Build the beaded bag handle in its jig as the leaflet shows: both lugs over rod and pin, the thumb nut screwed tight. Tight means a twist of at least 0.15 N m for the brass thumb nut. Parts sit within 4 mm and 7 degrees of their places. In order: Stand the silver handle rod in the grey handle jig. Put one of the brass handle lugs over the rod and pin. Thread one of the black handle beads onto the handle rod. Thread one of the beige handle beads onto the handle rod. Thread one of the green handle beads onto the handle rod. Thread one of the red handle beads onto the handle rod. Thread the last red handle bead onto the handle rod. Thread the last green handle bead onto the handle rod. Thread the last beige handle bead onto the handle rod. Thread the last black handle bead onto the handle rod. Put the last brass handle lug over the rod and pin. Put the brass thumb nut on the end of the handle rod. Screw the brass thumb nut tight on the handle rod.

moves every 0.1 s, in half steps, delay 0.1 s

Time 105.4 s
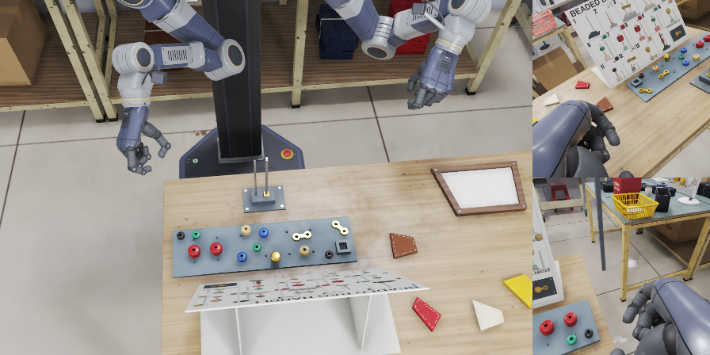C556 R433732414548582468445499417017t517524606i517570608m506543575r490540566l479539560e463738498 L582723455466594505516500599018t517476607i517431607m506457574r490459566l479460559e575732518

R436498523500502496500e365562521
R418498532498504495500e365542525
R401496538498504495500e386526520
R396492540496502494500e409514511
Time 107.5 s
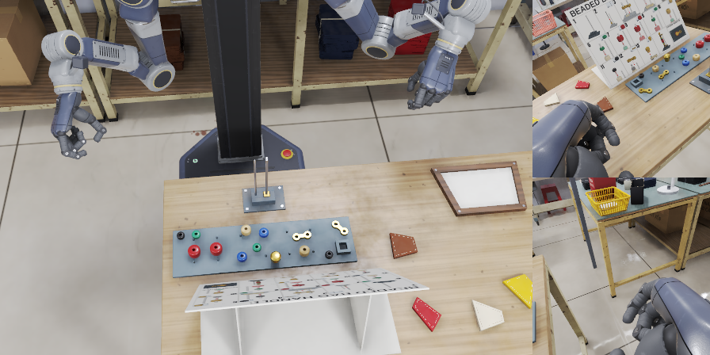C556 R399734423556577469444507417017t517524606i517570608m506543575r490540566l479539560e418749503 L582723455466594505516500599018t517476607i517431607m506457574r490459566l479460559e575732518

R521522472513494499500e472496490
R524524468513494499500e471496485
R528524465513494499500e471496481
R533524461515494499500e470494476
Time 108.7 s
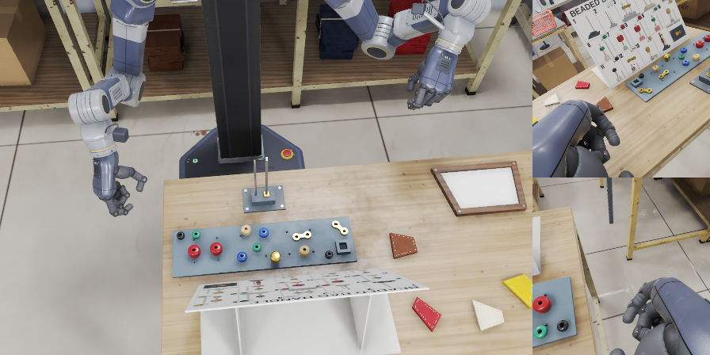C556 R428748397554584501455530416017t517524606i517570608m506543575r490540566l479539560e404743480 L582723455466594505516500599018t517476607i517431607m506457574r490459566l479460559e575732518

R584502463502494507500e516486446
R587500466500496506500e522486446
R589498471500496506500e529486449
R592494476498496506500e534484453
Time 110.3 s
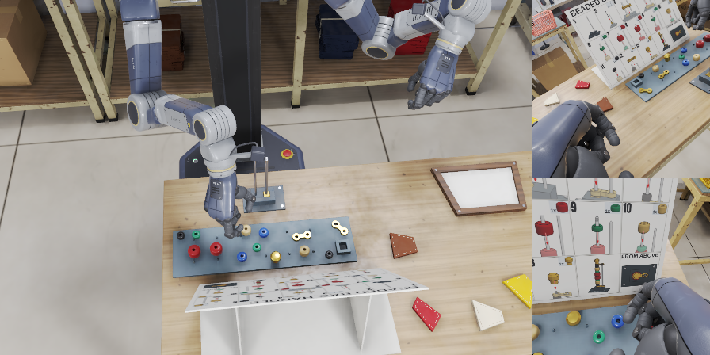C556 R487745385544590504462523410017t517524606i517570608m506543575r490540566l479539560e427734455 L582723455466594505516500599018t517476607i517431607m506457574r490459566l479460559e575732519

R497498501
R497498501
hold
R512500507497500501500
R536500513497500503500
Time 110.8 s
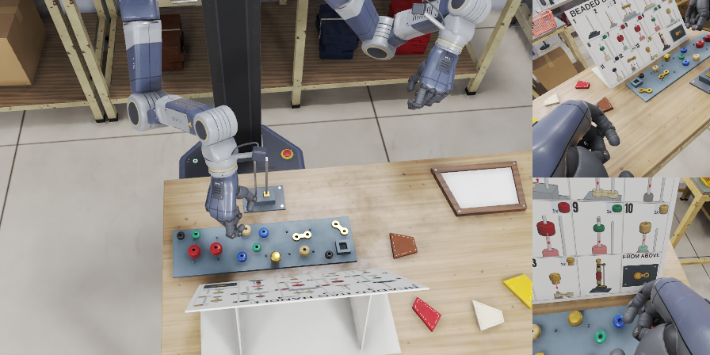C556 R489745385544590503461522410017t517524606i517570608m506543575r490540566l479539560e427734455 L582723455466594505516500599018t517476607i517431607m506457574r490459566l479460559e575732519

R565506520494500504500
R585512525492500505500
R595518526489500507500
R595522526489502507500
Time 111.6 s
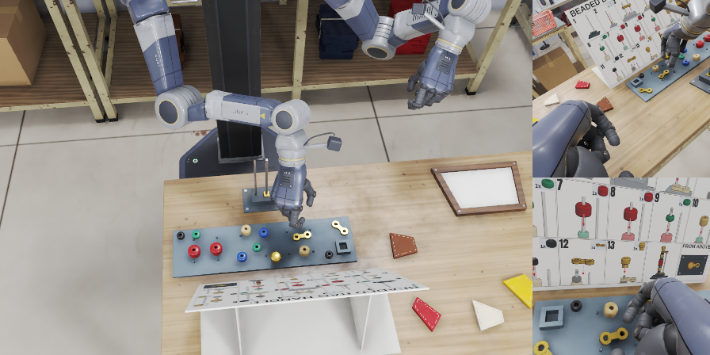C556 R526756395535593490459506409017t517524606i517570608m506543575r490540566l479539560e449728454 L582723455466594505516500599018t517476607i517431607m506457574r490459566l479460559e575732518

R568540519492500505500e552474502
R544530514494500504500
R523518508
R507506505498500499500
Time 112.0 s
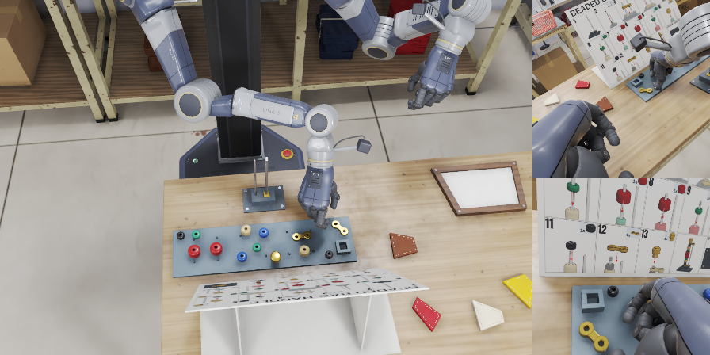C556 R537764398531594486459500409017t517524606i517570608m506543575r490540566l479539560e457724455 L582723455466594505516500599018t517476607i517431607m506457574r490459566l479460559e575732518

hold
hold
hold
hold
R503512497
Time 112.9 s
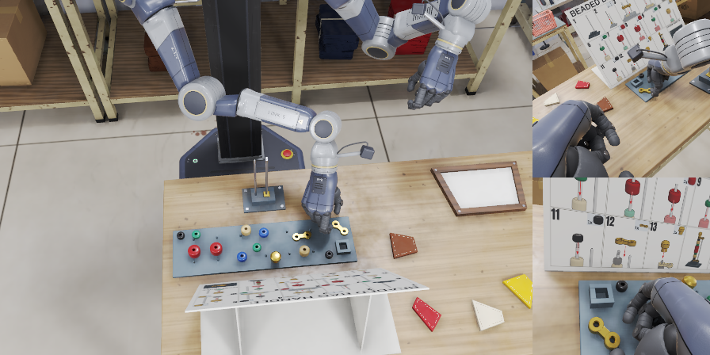C556 R539769396531594486458500409017t517524606i517570608m506543575r490540566l479539560e460723456 L582723455466594505516500599018t517476607i517431607m506457574r490459566l479460559e575732518

R500518500
hold
R497502501
hold
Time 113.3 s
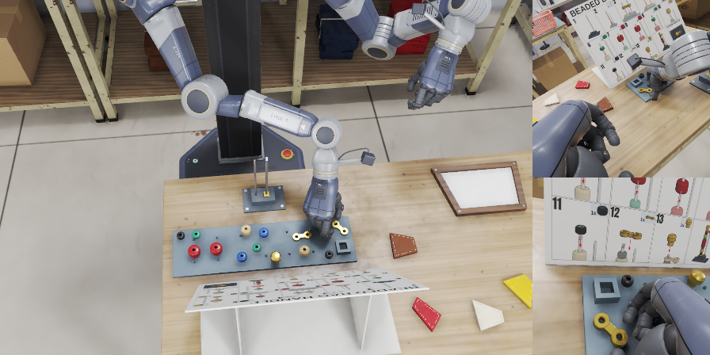C556 R539772396531594486458500409017t517524606i517570608m506543575r490540566l479539560e461723456 L582723455466594505516500599018t517476607i517431607m506457574r490459566l479460559e575732518

Rt501504501i501495500
R499498504
Rt501504500i501495500
Rt500503500i500495500
Ri500495500
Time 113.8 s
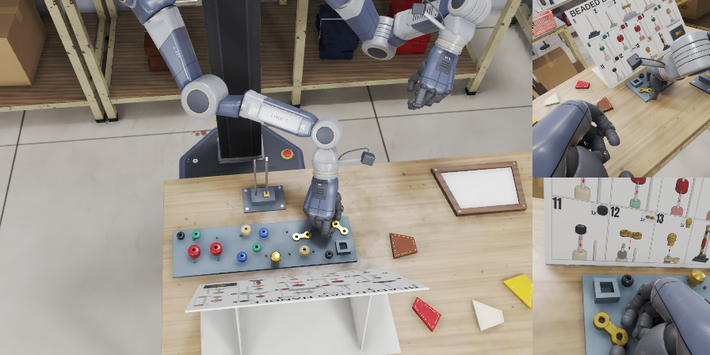C556 R540772396531594486458500409011t517528607i518564608m506543574r490540566l479539560e461723456 L582723455466594505516500599018t517476607i517431607m506457574r490459566l479460559e575732518

Rt500502500i500495500
Rt500503500i501495500
Rt500503500i500499500
Rt500501499i500497498r500500499
R497500501t501503498i501496497m500500498r500500498l500500498
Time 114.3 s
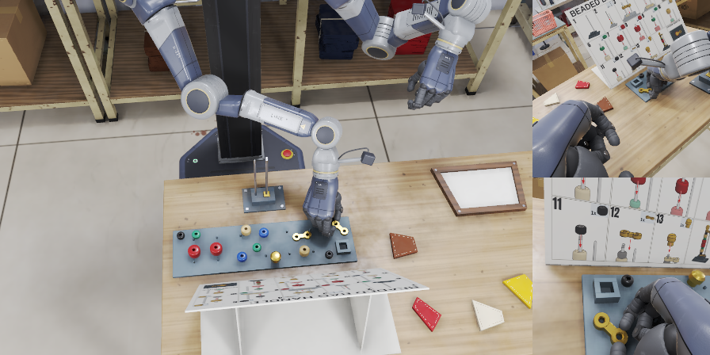C556 R540772396531594486458500409006t517531607i518560609m506543574r490540566l479539560e461723456 L582723455466594505516500599018t517476607i517431607m506457574r490459566l479460559e575732518

Rt501504498i501494498m500500497r500500497
Rm500500497r500500497l501500498
Rt500504498i501494498m500500497l501501498
R497488501i501494497m500500497r500501498
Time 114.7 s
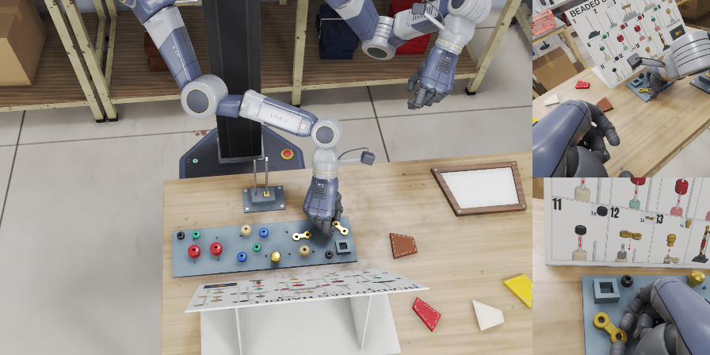C556 R539772396531594486458500409005t518531607i518560609m506543571r490540563l479539557e461723456 L582723455466594505516500599018t517476607i517431607m506457574r490459566l479460559e575732518

R496464500t500505497i501493496r500501498l500501498
R486444503500494500500t500506497i501492496m500501498r500501498
R473436509501482498500
R458432515499472497500t500507496i502491495m500500498r500501498l500501498
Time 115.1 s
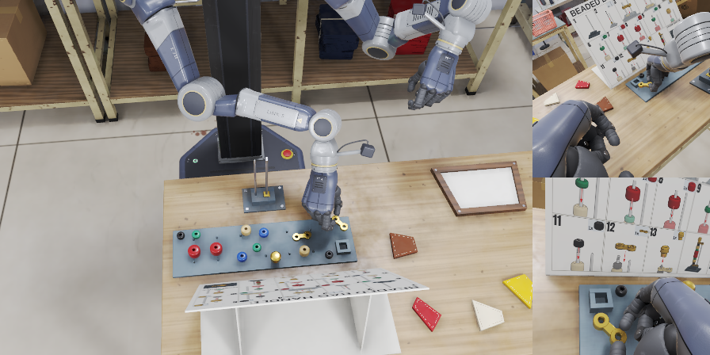C556 R537762397532594488464501407006t518531607i518560609m506544568r490541561l479540555e456725455 L582723455466594505516500599018t517476607i517431607m506457574r490459566l479460559e575732518

R447422517500466496500e428526488
R443416517500464496500t500508495i502490494m500500498r500501498l500501498
R444412518500462496500
R447414521501462496500t501510495i502489494m500501498r500500498l500500499
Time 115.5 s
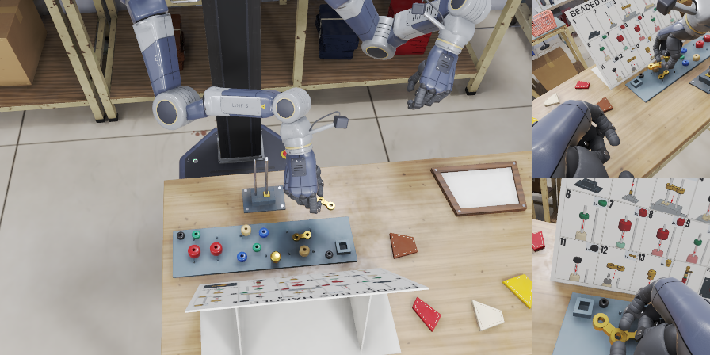C556 R526744401538593497489501401005t518532607i518560609m506544566r490542559l478541553e441730453 L582723455466594505516500599018t517476607i517431607m506457574r490459566l479460559e575732519

R449416522501462498500
R445422522501462498500t501510494i503488493m500501498r500501498l500500499
R435432525501462496500
R425446530501462496500
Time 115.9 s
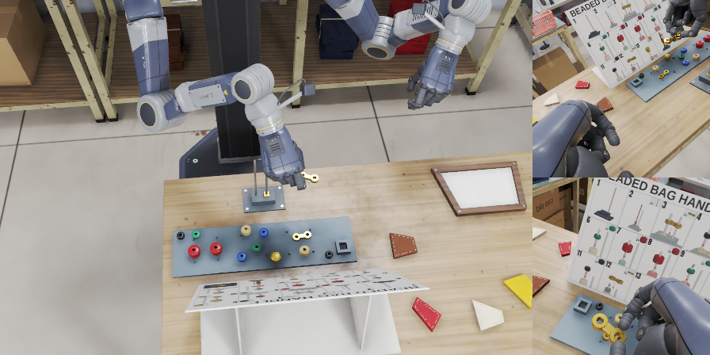C556 R513728406539592508517501402006t518532607i521560609m506545564r490543557l478541552e432731452 L582723455466594505516500599018t517476607i517431607m506457574r490459566l479460559e575732519

R416460537500462496500e443514511
R420476537501466496500
R435492527501474496500
R451506518501484498500
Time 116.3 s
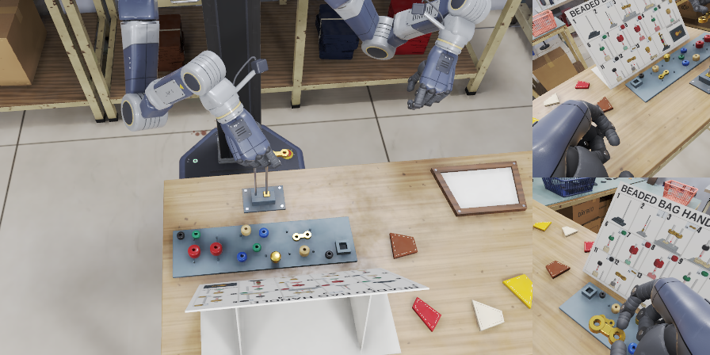C556 R497722413539591516540499408006t518532607i521560609m506545563r490543557l478541552e421734456 L582723455466594505516500599018t517476607i517431607m506457574r490459566l479460559e575732518

R461520513
R473520509502498501500
R487510506
hold
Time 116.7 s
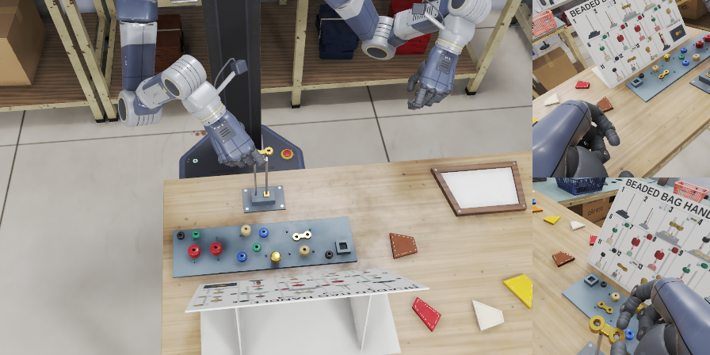C556 R492726415538591518543500410006t518532607i521560609m506545563r490543557l478541552e418738461 L582723455466594505516500599018t517476607i517431607m506457574r490459566l479460559e575732518

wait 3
R497500501
R496502500
Rt502510495i499487492m500500499l501501499
hold
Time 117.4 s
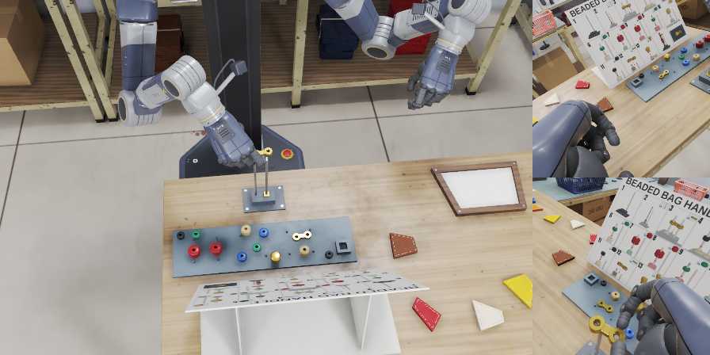C556 R492726415538591518543500410006t518532607i521560609m506545563r490543557l478541552e418738461 L582723455466594505516500599018t517476607i517431607m506457574r490459566l479460559e575732518

hold
R497502503501506498500i502488493
R495506502501510496500
R493508502502512494500
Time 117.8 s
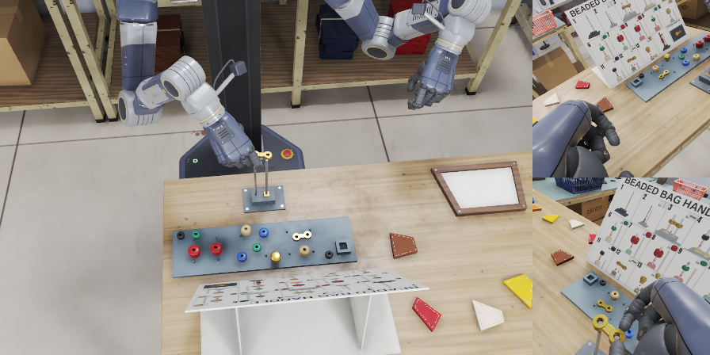C556 R491727415539590518541500409006t519532607i518559609m506545563r490543556l479542551e418739463 L582723455466594505516500599018t517476607i517431607m506457574r490459566l479460559e575732518

R494508500502512494500
R496508500t501507495i502491495r499500499
R497510501t500504497i501494497
R497512501
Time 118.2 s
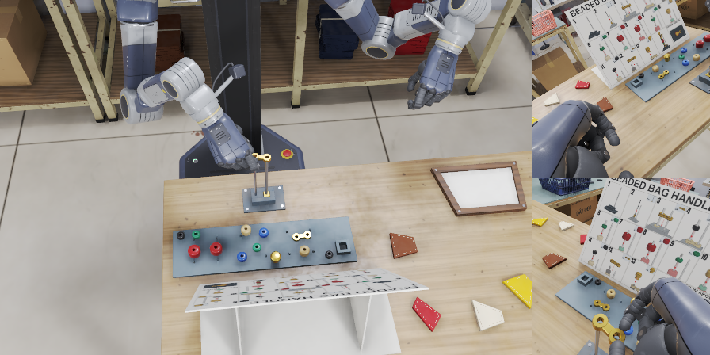C556 R491729414543589516535500406006t519532607i518559609m506545563r490543556l478542551e418740466 L582723455466594505516500599018t517476607i517431607m506457574r490459566l479460559e575732518

R497512501
R497514501
R497518501
R497532501
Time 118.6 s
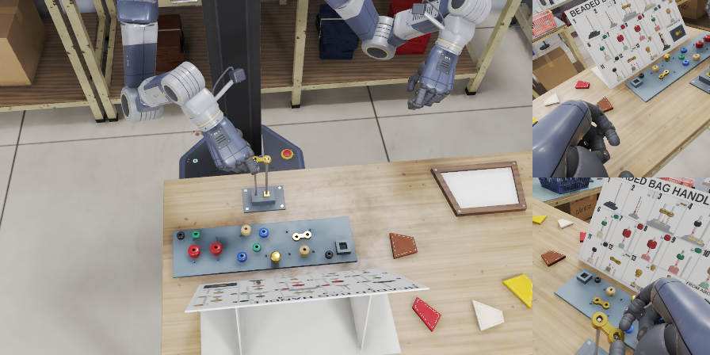C556 R491732414543589516535501406006t519532607i518559609m506545563r489543556l478542551e418742469 L582723455466594505516500599018t517476607i517431607m506457574r490459566l479460559e575732518

R496548500
R495562502500502500500
R497570503
R499572502
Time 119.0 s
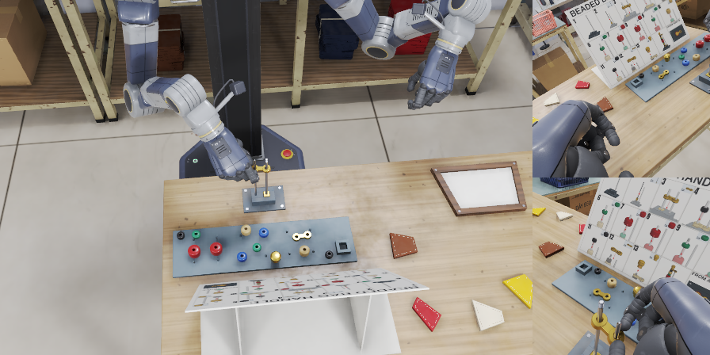C556 R490743414543589516534501406006t519532607i518560609m506545563r489543556l478542551e418746480 L582723455466594505516500599018t517476607i517431607m506457574r490459566l479460559e575732518

R499574502
R499572502
R497568501t500505497i502493496
R498556499t500506496i502492495
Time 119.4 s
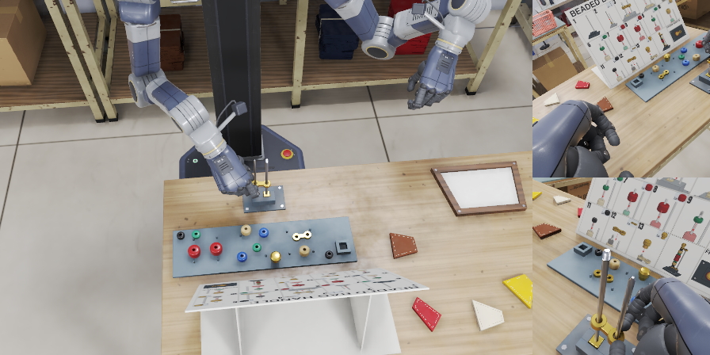C556 R491759415543589516534501406006t518532607i518560609m506545563r489543556l478542551e419748490 L582723455466594505516500599018t517476607i517431607m506457574r490459566l479460559e575732518

R500540500t500505497i501493496
R499520502t500502499i500498499
Rt500499500i499501500
R499500502t501497500i500502500
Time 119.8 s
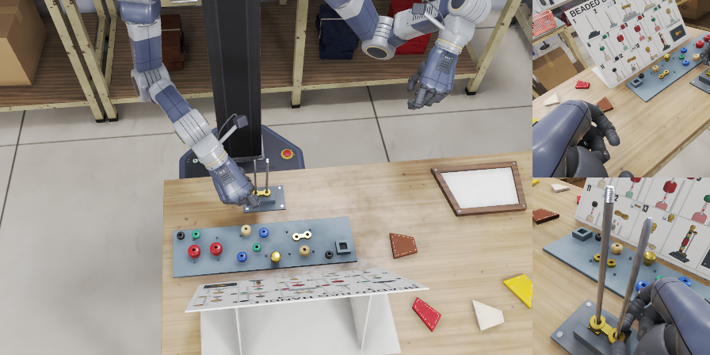C556 R491767414543589516534500406006t518532607i518560609m506545563r489543556l478542551e420748493 L582723455466594505516500599018t517476607i517431607m506457574r490459566l479460559e575732518

Rt500496500i499504500
Rt500492500i499509500m500499503r500498502l500498502
Rt499495500i499508499m500498507r500499504l500499503
Rm500498507r500498507l501498506
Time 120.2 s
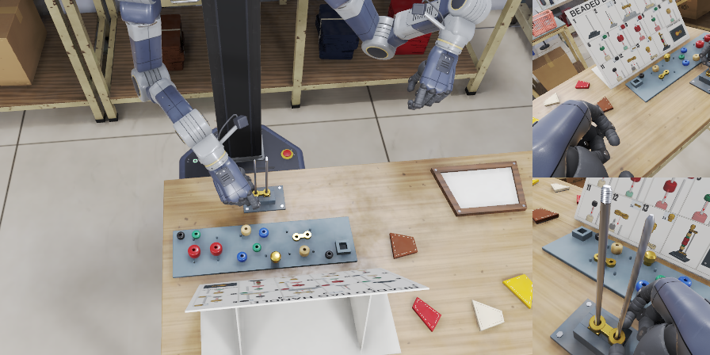C556 R491767414543589516534501406015t518525607i517566609m506545564r490542557l478541552e420748493 L582723455466594505516500599018t517476607i517431607m506457574r490459566l479460559e575732518

Rm500499507
Rm500500505r500500504l500500503
Rr500500502l500500502
Rr500500502l500499502
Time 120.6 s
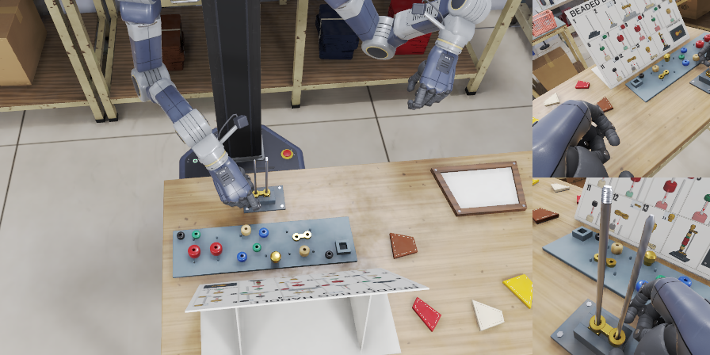C556 R491767414543589516534501406017t517524607i517570608m506543573r490541563l478540557e420748493 L582723455466594505516500599018t517476607i517431607m506457574r490459566l479460559e575732518

Rl501499502
Rm500500501r500500501
Rr500499501
R496498500 L496500499
R479490494 L486510480501498498500t499497499i500502499m500500499r500500499
R459480489 L472524455500496496500t499500500i500500501m500500501r500501500
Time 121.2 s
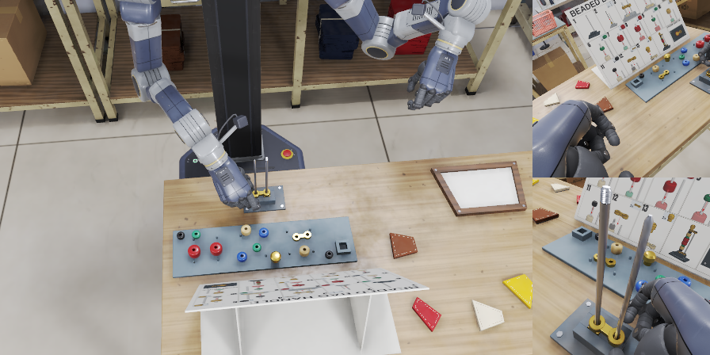C556 R489766414543589516534500406017t517524607i517570608m506543574r490540566l479539559e420748493 L581724453467594505515500599017t517476606i517431607m506457574r490459566l479460559e574733518

R443470487497500501500 L459536432500494494500t500497499i500502499m500499500
R431462490497500503500 L451542418499492491500t500500501i500500501m500500501r500500501
R422454491498500506500 L447544412500492489500
R418448491497498508500 L446544410499490491500
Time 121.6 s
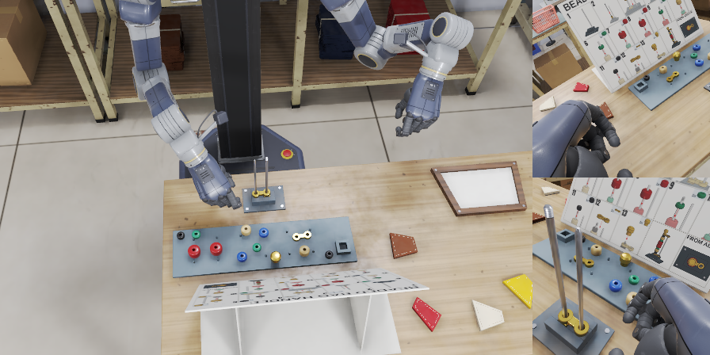C556 R475758411541590514534499406017t517524607i517570608m506543574r490540566l479539559e419748493 L572733436472596504511499599015t517474607i517432608m506457574r490460566l479460559e570736511

R417444493497498508500 L445544412499490491500e485508471
R417442493499498508500e474492465 L444544414497490490500e490506471
R417446493499498508500 L444544414497490490500
R421450490497500508500 L445546412497492490500
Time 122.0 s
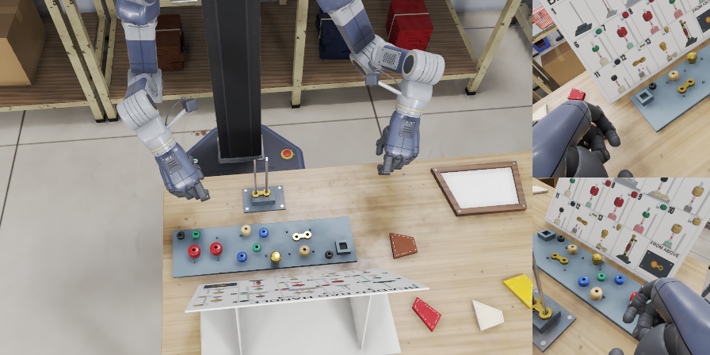C556 R457747409535593513535500406017t517524607i517570608m506543574r490540566l479539559e415747486 L560743417478597502504498600016t517475607i517432608m506457575r490460566l479460559e567738504

R440460491498500506500 L447546412497492490500
R459472496 L449546413499490491500
R481486499499498502500 L448546415499490491500
L446544414497490490500
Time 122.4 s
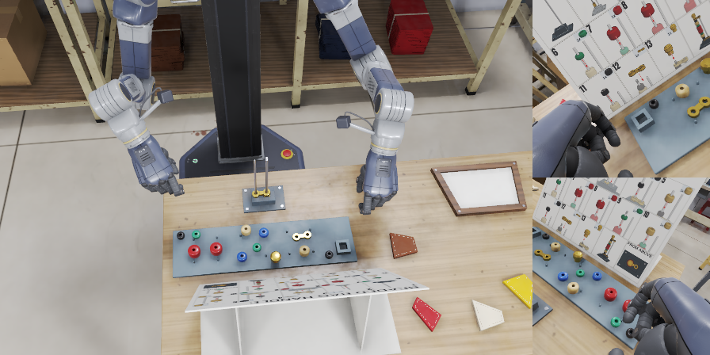C556 R448740407533594512535499406017t517524607i517570608m506543574r490540566l479539559e412745481 L549754397484599502498498600016t517475607i517432608m506457575r490460566l479460559e566736492

R499500502 L445544412497490490500e495480432
L448542415497490490500
L462532430496492492500
R499498502 L473522452498494495500
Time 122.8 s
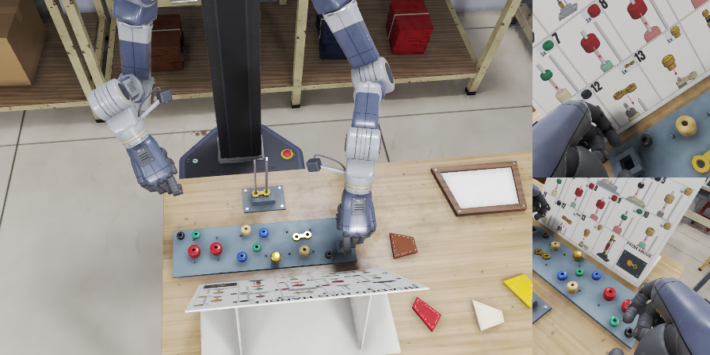C556 R447741407532594512535499407017t517524607i517570608m506543574r490540566l479539559e412745481 L539763380490600500492499600016t517475607i517432608m506457575r490460566l479460559e564732478

L487510476
hold
L502498501
hold
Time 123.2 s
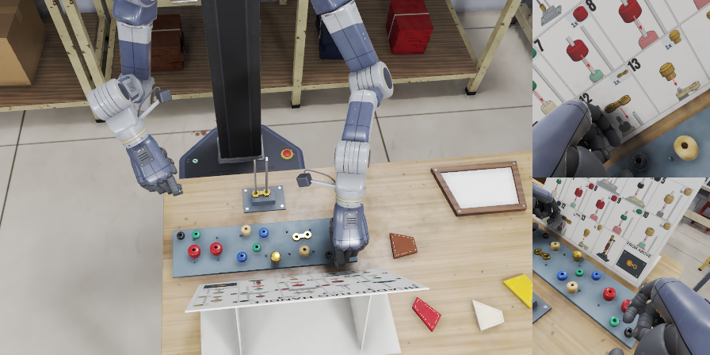C556 R447740407533594512535499407017t517524607i517570608m506543574r490540566l479539559e412745481 L537764376491600500490500600016t517475607i517432608m506457575r490460566l479460559e563731476

hold
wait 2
L502500501
hold
hold
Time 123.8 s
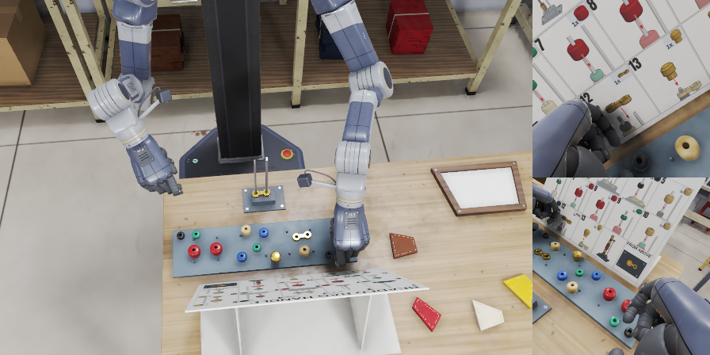C556 R447740407533594512535499406017t517524607i517570608m506543574r490540566l479539559e412745481 L538764376491600499490500600016t517475607i517432608m506457575r490460566l479460559e563731476

hold
L492514504
L483530505
L485534505
L495526502
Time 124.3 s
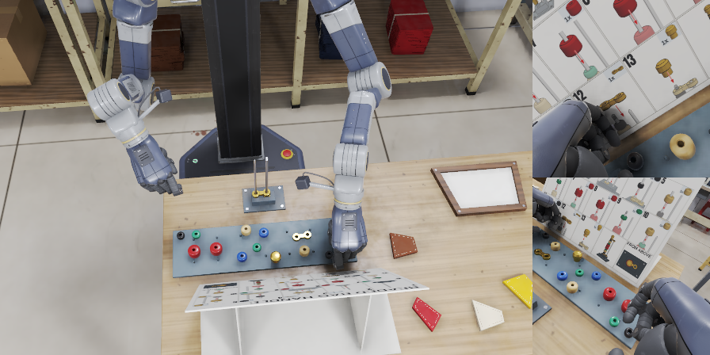C556 R447740407533594512535499406017t517524607i517570608m506543574r490540566l479539559e412745481 L536769376491600500490500600016t517475607i517432608m506457575r490460566l479460559e561733477

L499514502
hold
hold
Lt501496500i501505500
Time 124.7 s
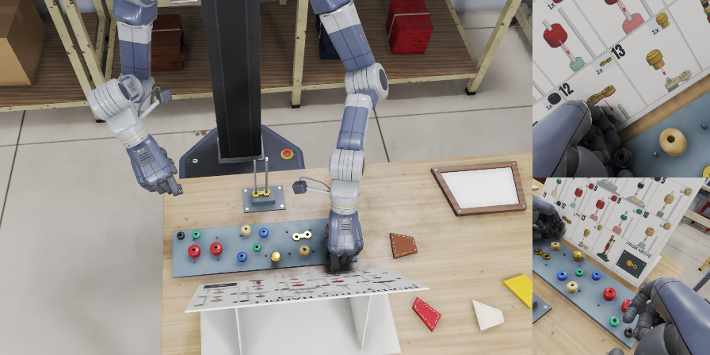C556 R447740407533594512535499407017t517524607i517570608m506543574r490540566l479539559e412745481 L535771376491600499490500600016t517475607i517432608m506457575r490460566l479460559e561733477

Lt501495500
L501500503i501505500
Li500505500
Lt500498499i500505500
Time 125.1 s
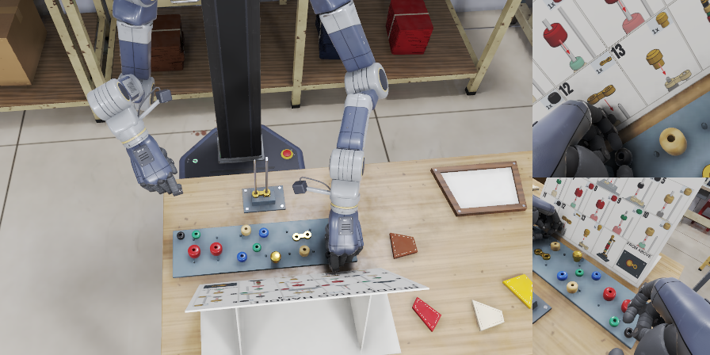C556 R447740407533594512535499406017t517524607i517570608m506543574r490540566l479539559e412745481 L535772376491600499490500600008t518470607i518438608m506457575r490460566l479460559e561733477

Li500505500
Lt500501499i500501499
Lt500499499i501503498m500500498r500500498l500500499
Lt500497499m500500497r500500497l500500497
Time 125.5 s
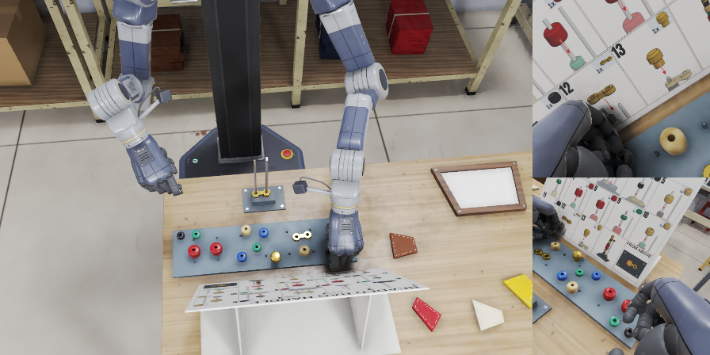C556 R447740407533594512535499407017t517524607i517570608m506543574r490540566l479539559e412745481 L536772376491600499490500599007t518470606i518440608m506457574r490460566l479460559e561733477

Lt500496499i500504499m500500497r500500497
Li500504499m500500497r500500497
L499496502m500500497r500500497l501499498
L496476505m500500497r500500497l501499498
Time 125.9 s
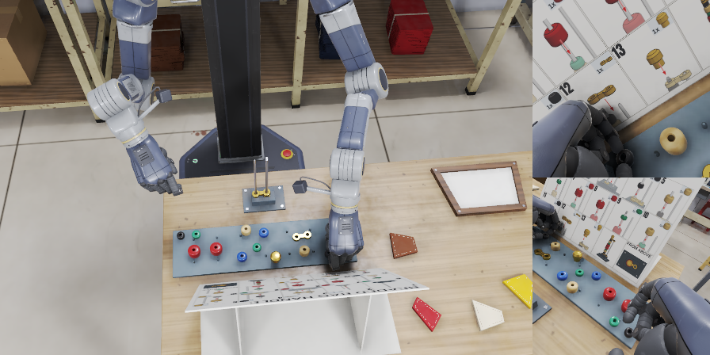C556 R447740407533594512535499407017t517524607i517570608m506543574r490540566l479539559e412745481 L535771377491600499490500600005t518468607i518440608m507457570r490460562l479460556e561733477

L492454510m500500497r500500497l500499498
L479440522e510492495
L465438536i501505497m500500497r500499498l500500498
L452434549
